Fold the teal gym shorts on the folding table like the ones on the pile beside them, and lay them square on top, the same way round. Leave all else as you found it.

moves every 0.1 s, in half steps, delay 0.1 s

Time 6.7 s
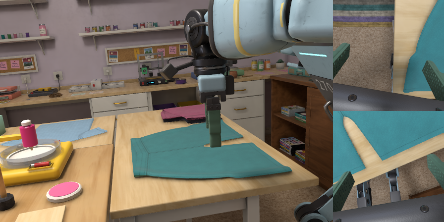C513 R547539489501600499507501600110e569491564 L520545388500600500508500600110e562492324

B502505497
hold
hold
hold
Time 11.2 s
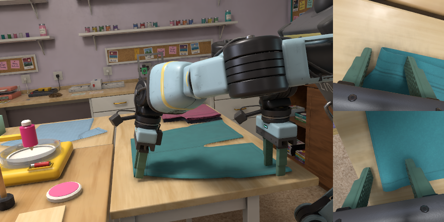C513 R562579412500600500485500599050e547510486 L473579423474597496484500599050e535509367

hold
R500502500 L500502500
R500504500 L500506500
R500506500 L500508500
R500506500 L500506500
R500506500 L500506500
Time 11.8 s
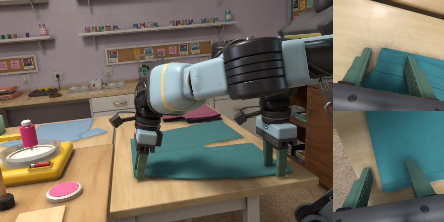C513 R562580412500600500485500599050e547510486 L473580423474597496484500599050e535510368

R500506500
R500506500 L500508500
R500506500
hold
R500506500
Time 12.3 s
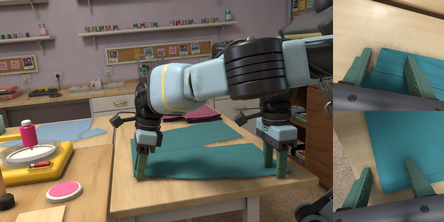C513 R562581412499600500485500599050e548511486 L473580423474596496484499599050e535510368

hold
L500506500
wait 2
R500506502498500500497 L500506502498498498497
R499506506498500500496 L499506504
R498506508 L499506506498500500497
R499506506498500500497 L501506506
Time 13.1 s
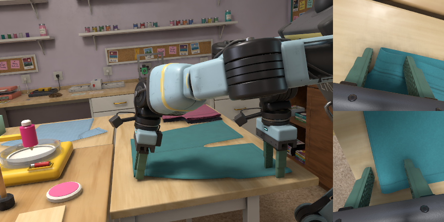C513 R562581412499600500484500599045e547511487 L473580424475597496483500599047e535510368

R498506508 L501506506498500500497
R498506508500500500497 L500506508
R498506508 L498508508500500500497
R498506508500500500497 L499508506
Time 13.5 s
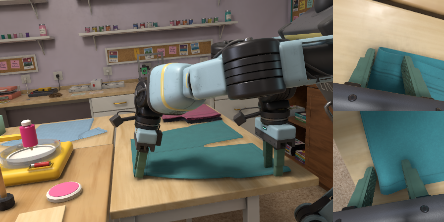C513 R562581414499600500484500599039e547511488 L473580425474597496484500599041e535510370

R498506510 L499508506500500498497
R498506508498500500497 L498508508
R496506509 L500508508498500500497
R496506507500500500497 L500508508
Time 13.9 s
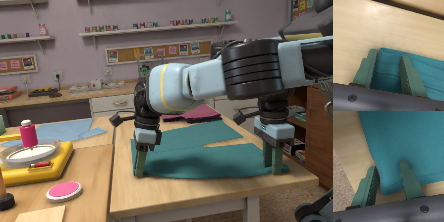C513 R562581415499600500484500599033e547511490 L472580427475597496483499599034e535511371

R498506508 L501508506498500500497
R498506508500500500497 L499508506
R498506508 L499508506500500498497
R499506504500500498497
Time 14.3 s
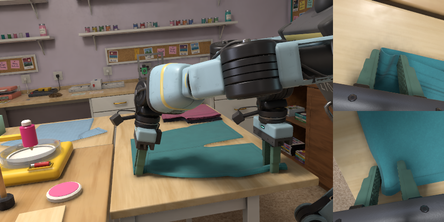C513 R562581416499600500484500599026e547510491 L472580428474596496483500599028e535511373

L502510500500502500497
R498506502498500500497
L500508498498500500497
R500506500500500500497
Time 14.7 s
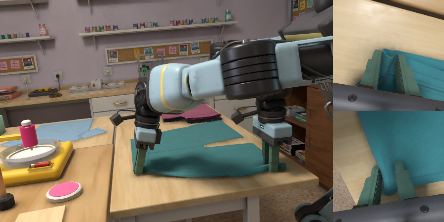C513 R562581417499600500484500599021e546511492 L472580429474596497484499599022e535511373

L500510498498500498497
R500504500500500500497
L500508498498500500497
R500506498498500500497
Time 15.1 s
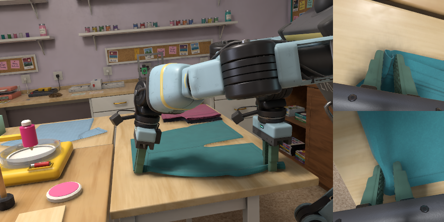C513 R562581417499600500484500599015e547510491 L472580429474597496484500599017e535511373

L500510498500500500497
R500506500500500498497
L501510496498500498497
hold
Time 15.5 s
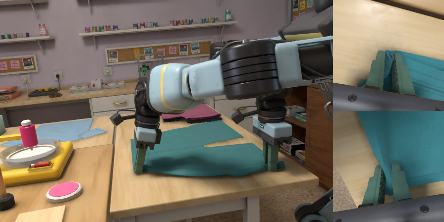C513 R562581417499600500484500599012e546511491 L472580429474596497484499599013e535511373

R500506500498500500500 L500510498
hold
hold
R500506498500500500496 L500510498500500500497
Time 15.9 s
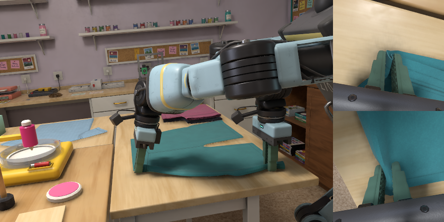C513 R562581417499600500484500599012e546511492 L472580429474597496484500599011e535511373

L500510498500500500497
L501510496498500500497
hold
R500506500500500500497
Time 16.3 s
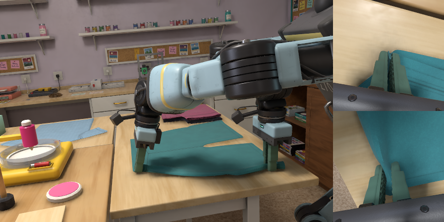C513 R562581417499600500484500599010e546511491 L472580429474596496484500599005e535511373

R500506500500500500497
R498508498498500500497
R498508500498500498497
hold
R500506498500500500497
